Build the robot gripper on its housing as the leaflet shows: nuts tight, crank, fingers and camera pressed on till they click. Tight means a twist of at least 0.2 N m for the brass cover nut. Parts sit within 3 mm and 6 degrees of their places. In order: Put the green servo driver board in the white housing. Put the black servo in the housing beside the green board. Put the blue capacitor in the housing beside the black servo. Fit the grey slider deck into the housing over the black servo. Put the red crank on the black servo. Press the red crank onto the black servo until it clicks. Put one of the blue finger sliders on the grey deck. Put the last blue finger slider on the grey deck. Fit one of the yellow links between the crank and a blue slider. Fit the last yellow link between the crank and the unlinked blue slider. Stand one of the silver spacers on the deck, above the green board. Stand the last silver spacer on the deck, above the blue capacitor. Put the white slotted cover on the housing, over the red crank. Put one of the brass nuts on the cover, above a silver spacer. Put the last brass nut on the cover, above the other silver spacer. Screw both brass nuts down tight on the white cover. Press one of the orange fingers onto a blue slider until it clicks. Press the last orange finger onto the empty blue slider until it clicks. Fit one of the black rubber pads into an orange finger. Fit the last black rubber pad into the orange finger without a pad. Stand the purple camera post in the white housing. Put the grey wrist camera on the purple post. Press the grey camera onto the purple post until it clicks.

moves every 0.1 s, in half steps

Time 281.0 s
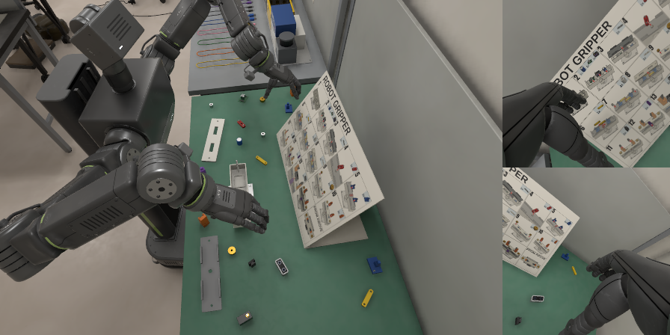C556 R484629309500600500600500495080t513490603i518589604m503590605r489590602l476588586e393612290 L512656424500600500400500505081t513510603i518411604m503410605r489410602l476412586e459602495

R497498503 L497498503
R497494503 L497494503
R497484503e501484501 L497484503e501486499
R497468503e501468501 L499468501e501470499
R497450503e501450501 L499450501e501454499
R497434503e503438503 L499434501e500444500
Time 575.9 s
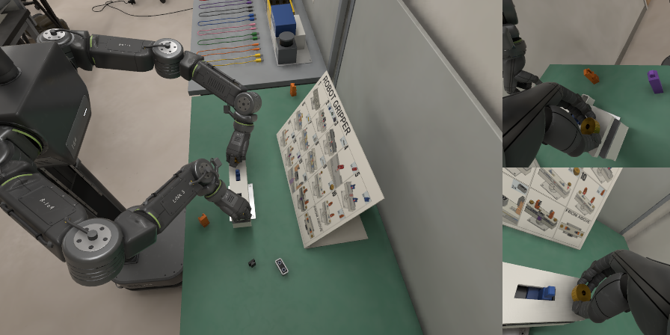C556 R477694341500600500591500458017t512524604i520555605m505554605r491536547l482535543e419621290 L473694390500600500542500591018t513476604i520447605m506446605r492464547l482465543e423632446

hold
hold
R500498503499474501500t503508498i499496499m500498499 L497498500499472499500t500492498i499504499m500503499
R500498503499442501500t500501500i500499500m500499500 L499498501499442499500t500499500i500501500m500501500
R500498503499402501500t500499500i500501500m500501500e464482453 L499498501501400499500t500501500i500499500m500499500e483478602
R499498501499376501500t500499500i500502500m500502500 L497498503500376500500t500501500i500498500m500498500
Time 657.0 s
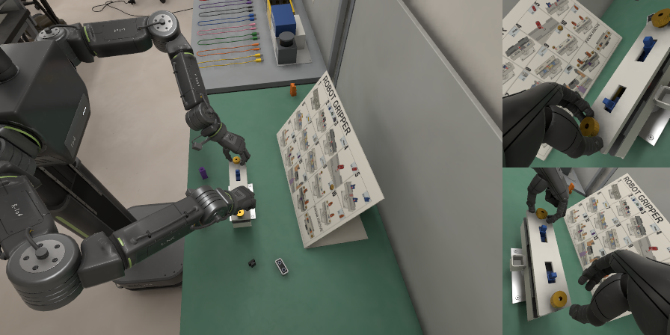C556 R479681339500600500567500574028t513519604i520560606m506559605r491534555l482533550e410610279 L473695390500600500403500526028t513481605i520440605m505440605r492466555l482467550e422618459

L513498499t500495500m500505500
Lt500499500i500505500m500505500
Li500505500m500505500
L504500501i500505500m500505500
Li500505500m500505500
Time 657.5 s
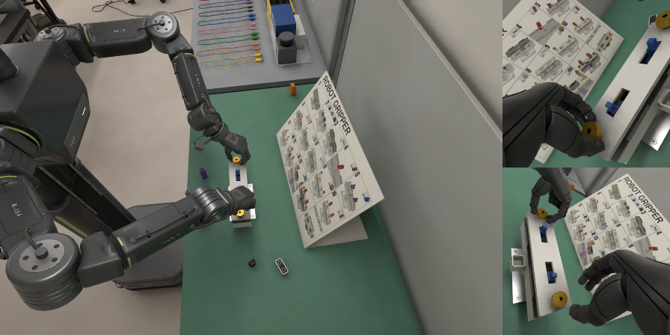C556 R479681339500600500567500574028t513519604i520560606m506559605r491534555l482533550e410610279 L474694390500600500403500526023t513484606i520448605m505448605r492466555l482467550e422619458

Li500505500m500505500
Li500505500m500505500
Li500506500m500505500
Lt500492499i499504500m500501499
L499500501500502500500t501473493i497508496m499509495r500500499l500500499
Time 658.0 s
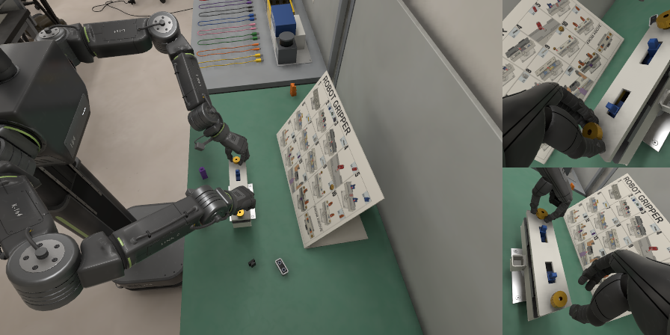C556 R479681339500600500567500574028t513519604i520560606m506559605r491534555l482533550e410610279 L475694389500600500403500526019t513485606i521455606m505454606r492466555l482467550e422619458

L499500501500514500500t504457482i496515491m499516489r500500497l500500498
L499500501501528499500t507448470i495522486m498522485l501500498
L499498501501540499500t507449471l501500498
L500498500499544499500r500500498l501500498
L500498500499534499500t504451472r500500498e499488507
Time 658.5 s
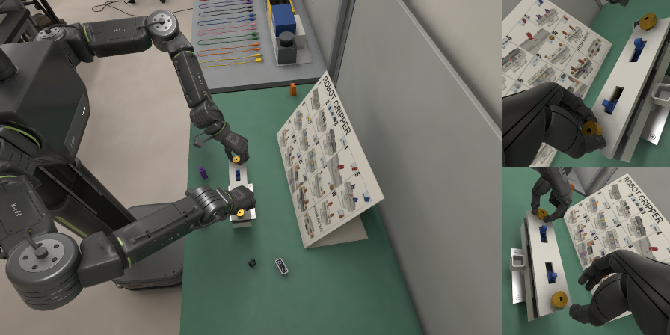C556 R479681340500600500567500574028t513519604i520560606m506559605r491534555l482533550e410610279 L474695389500600501409500541015t517482605i519454605m505455605r492466552l483467547e422618460

Lt502451472r500500498l500500498
hold
Lt499451472m498519487r500500498l500500498
hold
hold
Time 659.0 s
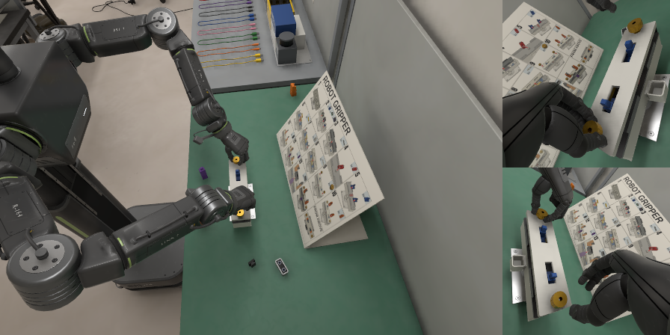C556 R479681340500600500567500574028t513519604i520560606m506559605r491534555l482533550e409611278 L475695389500600500413500549014t518482605i520454605m505456605r492466549l482467545e422617460

L499498499500512500500r500499498l500499499
L499498499500522500500
L497498497500530500500
L497498497499530499500t497451472r500499499l500499499
L499498496499524499500
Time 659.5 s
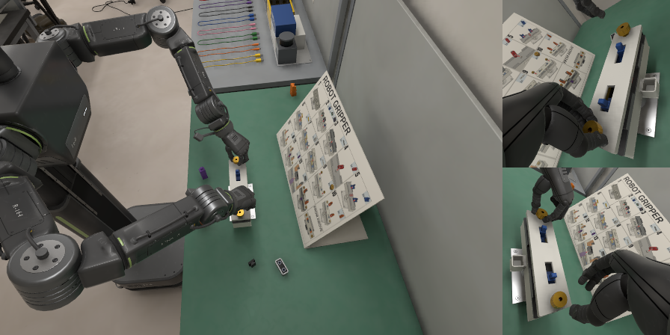C556 R479681340500600500567500574028t513519604i520560606m506559605r491534555l482533550e409611278 L474695389500600500420500560014t519481605i519454605m505455605r492465547l482465543e422615461

hold
hold
L500498500t495452472i495521488r499499500
hold
hold
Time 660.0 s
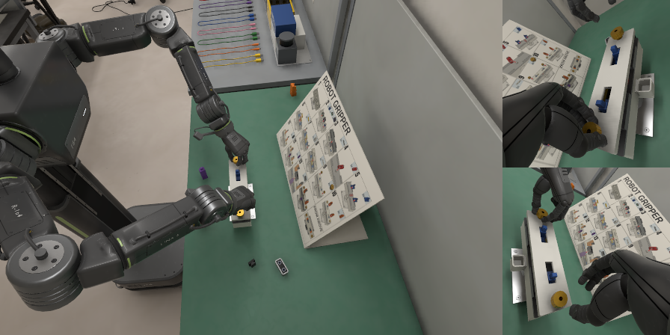C556 R479681339500600500567500574028t513519604i520560606m506559605r491534555l482533550e409611278 L474695389500600500423500564013t518481605i521456604m505455605r491464547l482465543e422615460

L501498501500510500500t494452472i495518490
L499498501500520500500
L500498500501528499500e503486489
L500498500500532497500
hold
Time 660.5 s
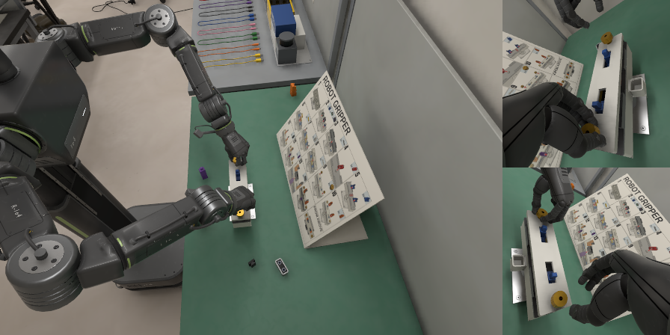C556 R479681339500600500567500574028t513519604i520560606m506559605r491534555l482533550e409611279 L474695388500600500430500572013t517481605i519457604m505454605r491464547l482465543e422614460

L504498504499516499500
Li497514492m498522485
L507498507
hold
hold
hold
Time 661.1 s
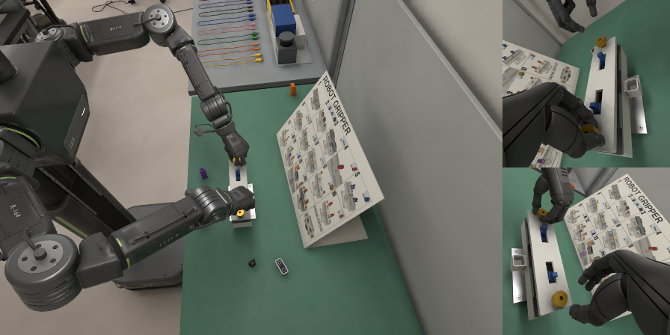C556 R478681339500600500567500574028t513519604i520560606m506559605r491534555l482533550e410611279 L473695388500600500435500576011t517480604i518458604m505454605r491464547l482465543e422614459

L506498508501482499500t495473491i499507497m499512494e499508507
L507498510501464499500t500501500i500501500m500501500e500512506
L510498510501454499500i500499500m501499500
L507498510500456500500t499501500i500499500m502499500
L504498507499470499500t498500499i499499499m501498499
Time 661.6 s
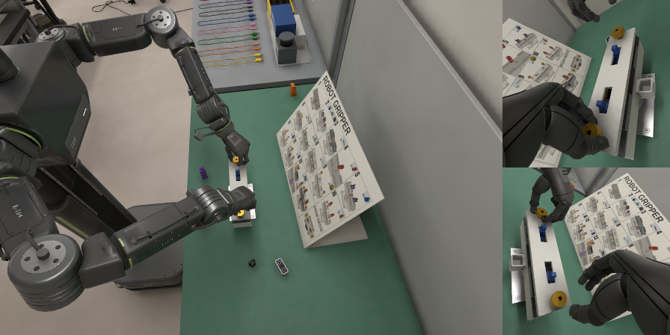C556 R479681339499600500567500574028t513519604i520560606m506559605r491534555l482533550e410611279 L475695389500600500421500561019t519485605i520454605m504453605r491464547l482465543e422615460

L499498507499482499500t498500499i499499499m500497500
L494498506t496502499i500489500m500489500r500500501l500501503
L492498506t494500500i500485500m500489500r500502505
L487498507t493498500r500501504l501501505
L487500507500498500500t497497500i501495500
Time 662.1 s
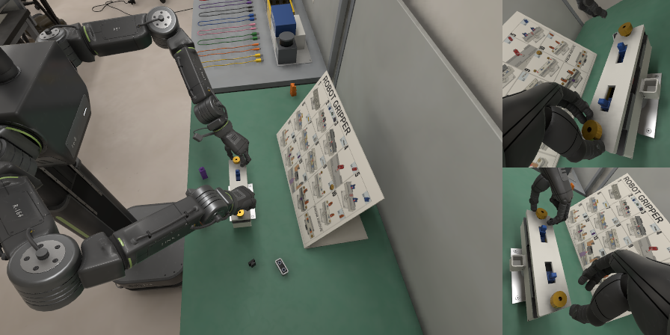C556 R479681339500600500567500574028t513519604i520560606m506559605r491534555l482533550e409611278 L474695390500600500418500557033t512485604i519440604m505441605r491465551l482466547e422616462

L487500507500486500500t500496500i501500501m501499500r501501503l500500502
L490500504500470500500l500500501
L493498501500450500500t501498500r500501503l500500501
L496498501500438500500l501501502
L496498501500448500500t500499500e506514480
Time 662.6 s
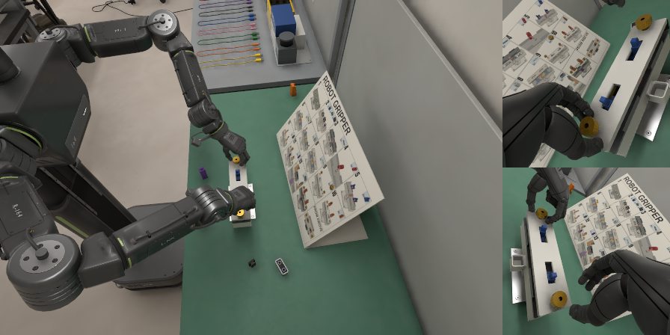C556 R479681339500600500567500574028t513519604i520560606m506559605r491534555l482533550e409611278 L473695390500600500406500535029t513482604i520440605m506440605r492467555l482467550e421619462

hold
hold
hold
hold
hold
hold
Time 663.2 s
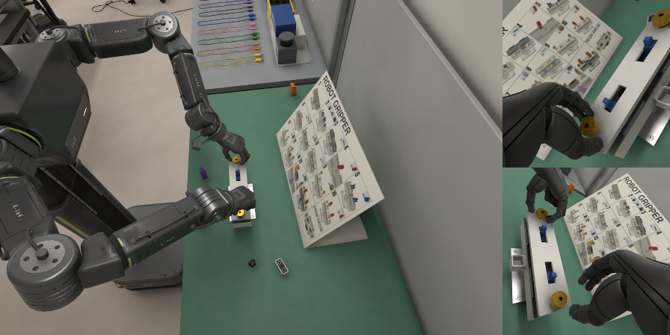C556 R479681339500600500567500574028t513519604i520560606m506559605r491534555l482533550e409611278 L473695390500600500403500526028t513481604i520440605m506440605r492467555l482467550e422619460

L508498500t500496500i500505500m500505500
L516498499
L516498499t500496500i500506500m500505500
L510498499t500501500i500506500m500505500
Li500506500m500505500
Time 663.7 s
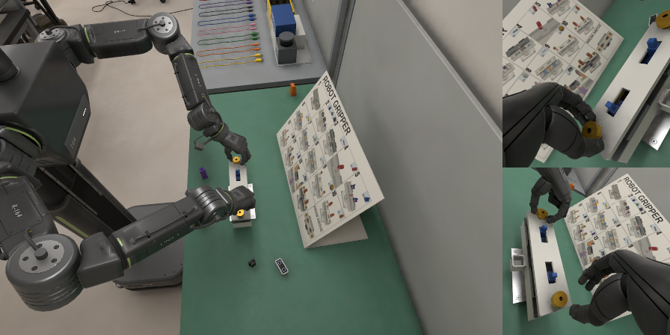C556 R479681339500600500567500574028t513519604i520560606m506559605r491534555l482533550e409611278 L474694390500600500403500526024t513484605i520448606m506447605r492467555l482467550e422620459

Li500506500m500505500
Li500506500m500505500
Lt500496500i500506500m500505500
Li500506500m500505500
Li499502499
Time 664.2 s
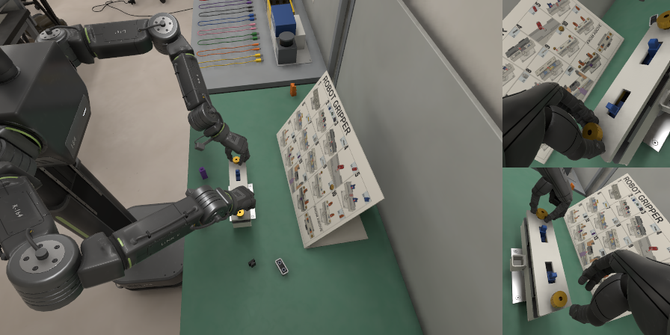C556 R479681339500600500567500574028t513519604i520560606m506559605r491534555l482533550e409611278 L475694389500600500403500526019t512486605i521455606m506454606r492467555l482467550e422620459

Lt502477494i497510495m499508495r500499499l500500499
L497500503501502499500t504460484i495517491m498515490r500500498l500500498
L497500503501514499500t507449472i494523486m498520485r500500497
L499498501501528499500t507450473m498520486l501500498
L500498500500540500500t506452474i493523486r500500498l501500498
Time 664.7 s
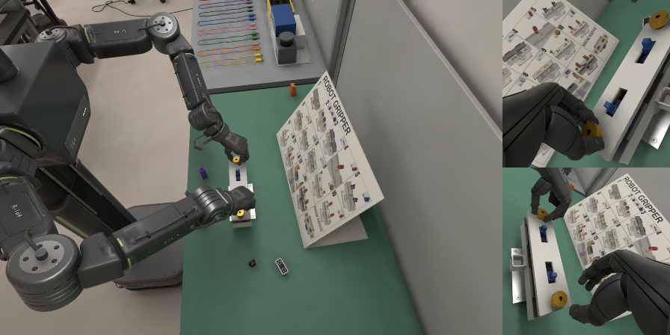C556 R479681339500600500567500574028t513519604i520560606m506559605r491534555l482533550e409611278 L475695389500600501406500533015t514483605i520456606m505455605r492467552l483467548e422620459

L500498500499544499500r500500498
L501498501499534499500r500500498l500500498
L501498501499522499500
Lt501453474m499519487r500500498l500500498
hold
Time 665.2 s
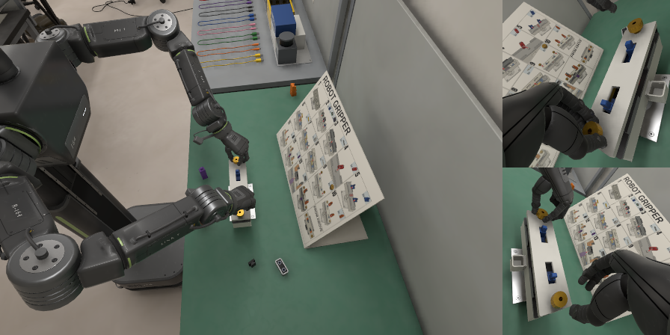C556 R479681340500600500567500574028t513519604i520560606m506559605r491534555l482533550e409611278 L475695389500600500413500549014t518483604i521456606m505456604r492467550l482467545e422619461

hold
Lt499453474m499518488r500499499l500499499
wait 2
L500498500500510500500e501490496
L500498500500520500500t498453474r500499499l500499499e501484496
L500498500500528500500
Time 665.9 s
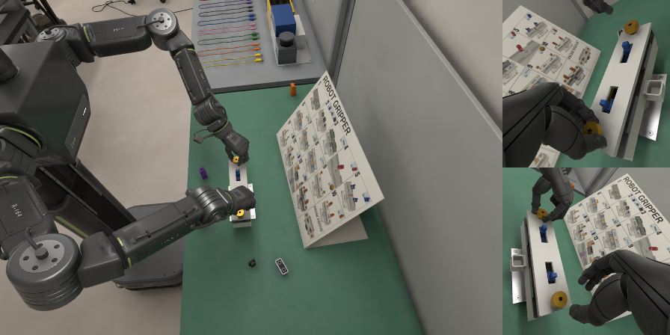C556 R479681340500600500567500574028t513519604i520560606m506559605r491534555l482533550e410611279 L475695389500600500416500554014t518483604i521456606m505456604r492465548l482466543e422618461

L500498500499532499500
L500498500500524497500
Lt497453474i493522487r499499499
hold
hold
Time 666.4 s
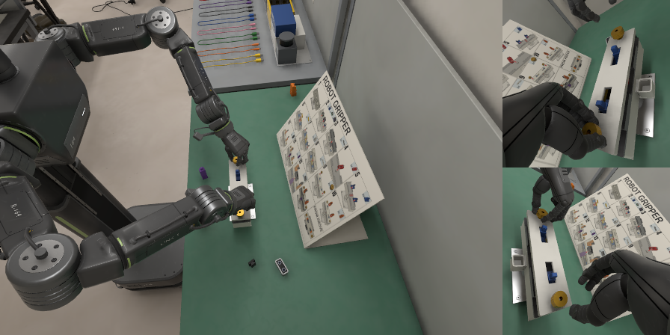C556 R479681339500600500567500574028t513519604i520560606m506559605r491534555l482533550e410611279 L474695389500600500423500563013t518482604i520457605m505455604r491464547l482465543e422616461

L503498503500502500500t496453474
hold
hold
Lt495453474
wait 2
L501498504500512500500
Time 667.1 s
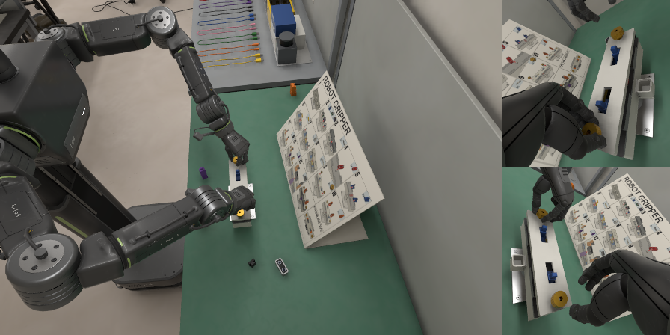C556 R479681339500600500567500574028t513519604i520560606m506559605r491534555l482533550e410611279 L474695388500600500423500564013t517482604i520457605m505455604r491464547l482465543e422616461

L501498504500520500500
L503498503500530500500
L501498501500532497500
Lt494453474i494521488
L501498504500516497500
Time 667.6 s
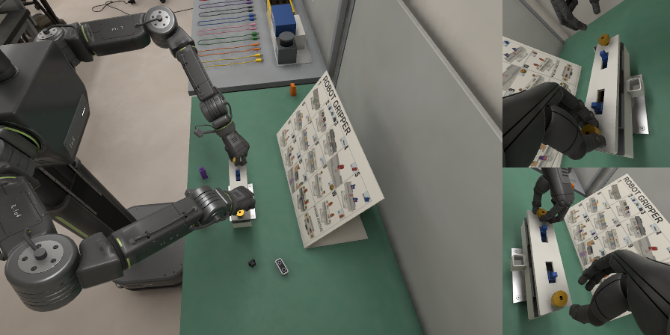C556 R478681339500600500567500574028t513519604i520560606m506559605r491534555l482533550e410611279 L473694388500600500434500575012t516482604i519460604m505455605r491464547l482465543e422615460

Lt495454474i495517490
hold
hold
Lt495455475m498520487
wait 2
L507500510500482500500t495474492i498508496m499511494
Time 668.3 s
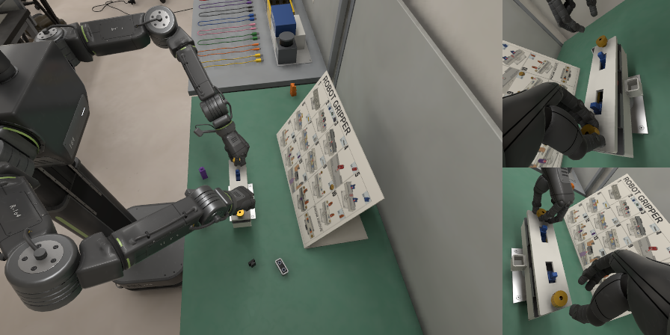C556 R478681339500600500567500574028t513519604i520560606m506559605r491534555l482533550e410611279 L473695388500600500435500576012t517481604i519460604m506454605r491464547l482465543e422615460

L509500511500464500500t500499500i500499500m499500500
L509498511500454500500t500501500m499499500e501496496
L507498510501458499500t499501500i499499500m499499500e503500497
L503498506500470497500t498500499i499501499m500498499e501500496
Lt498500499i499500499m500497500
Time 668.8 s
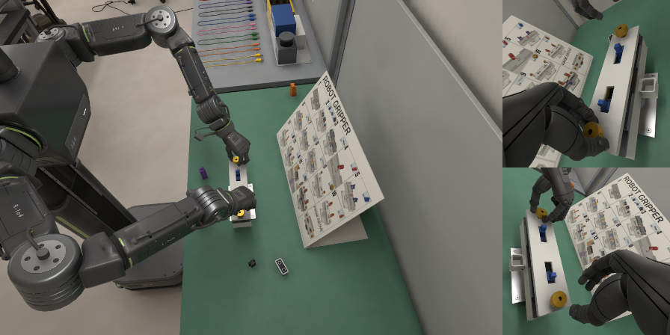C556 R479681339499600500567500574028t513519604i520560606m506559605r491534555l482533550e410611279 L475695389500600500421500561020t519486605i521455606m505453605r491464547l482465543e422615460

L494498503t496502499i500489499m500490500r500500502l500500502
L490498504500498500500t494501500i499483499m500489501r500501503l500501503
L487498507t494499500m500492500r500501506l501502505
L487498507500498500500t497497500i500494500r500501505
L487498507500486500500t500495501i500500501r500500503l500500502
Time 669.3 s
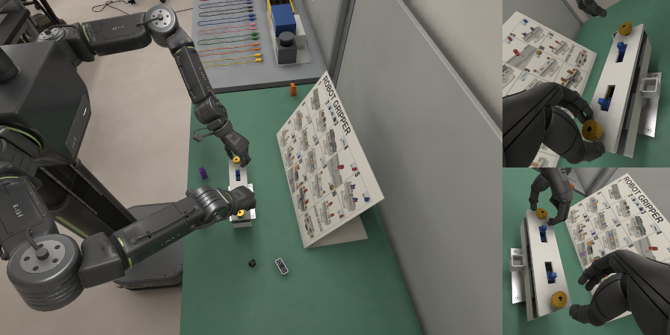C556 R479681339500600500567500574028t513519604i520560606m506559605r491534555l482533550e409611278 L474695390500600500418500557035t512487604i520439604m505441605r491466552l482467547e422615461

L490500504500470500500t501495501i500502501r500500502l500500501
L493500504500450500500l500500501
L496498501500438500500
L496498501499448499500t500499500r500500501l501500501
hold
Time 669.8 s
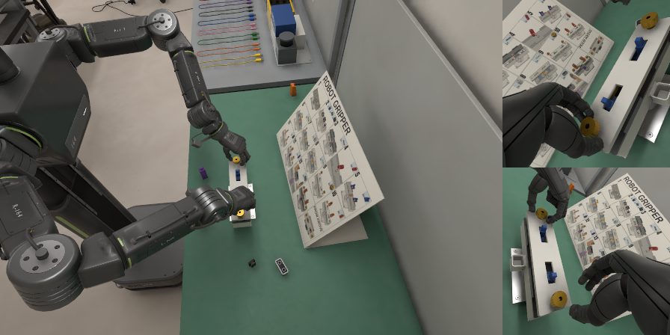C556 R479681339500600500567500574028t513519604i520560606m506559605r491534555l482533550e409611278 L473695390500600500406500535029t513482605i520440605m505441605r491466554l482467549e422618460

hold
hold
L499498501500498500500
L499498501
hold
hold
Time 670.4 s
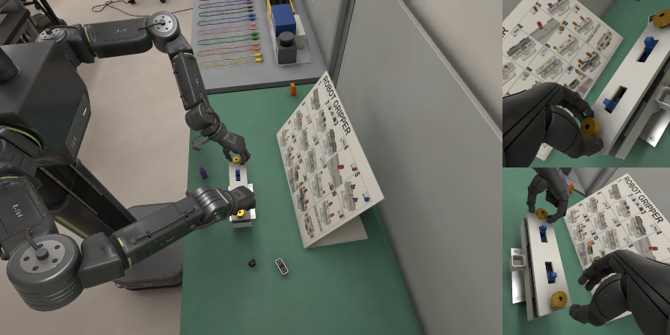C556 R479681339500600500567500574028t513519604i520560606m506559605r491534555l482533550e409611278 L473694390500600500403500526028t513482605i520440605m505441605r491466555l482467550e422619460

L506500500t500494500i500505500m500505500
L511500500
L513500499t500494500i500506500m500505500
Lt500499499i500506500m500505500
Lt500497499i500506500m500505500
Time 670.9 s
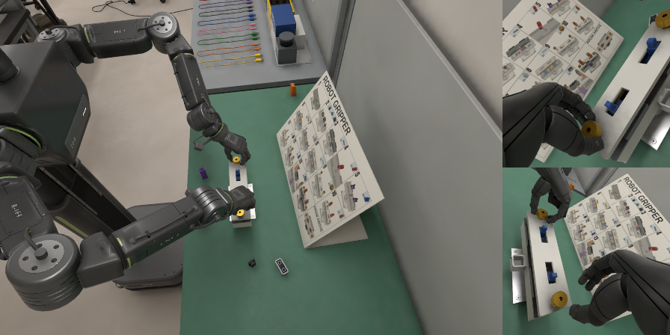C556 R479681339500600500567500574028t513519604i520560606m506559605r491534555l482533550e409611278 L474694390500600500403500526023t512483606i520447606m505447605r491466555l482467550e422619459

L503500503500500500500i500506500m500505500
Lt500495499i500506500m500505500
Lt500495499i500506500m500505500
Lm500505500
Lt501486498i499506498m500504498
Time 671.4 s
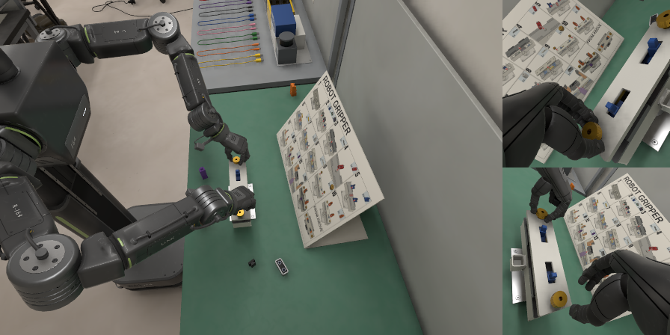C556 R479681339500600500567500574028t513519604i520560606m506559605r491534555l482533550e409611278 L475694390500600500403500526019t513485605i520454607m505454606r491466555l482467550e422619459

Lt503467490i496514493m499511493r500500498l500500499
L500500503500502500500t506453477i494521488m498518487l500500498
L500498503500514500500t507450472i494524486m499520486r500500498e501494499
L501498501500526500500i495524486r500500498l501500498
L501498501500538500500t506452473r500500498l501500498
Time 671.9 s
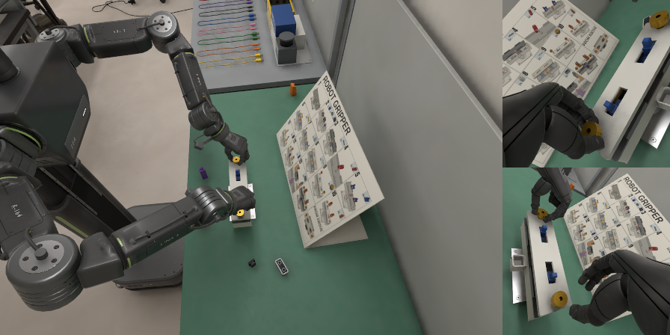C556 R479681339500600500567500574028t513519604i520560606m506559605r491534555l482533550e409611278 L474695390500600500405500530015t514482605i521455606m504454605r491466553l482467548e422619459

L503498500500542500500r500500498
L501498501499532499500t504452473r500500498l500500498
hold
Lt501452473m499518488r500500498l500500498
hold
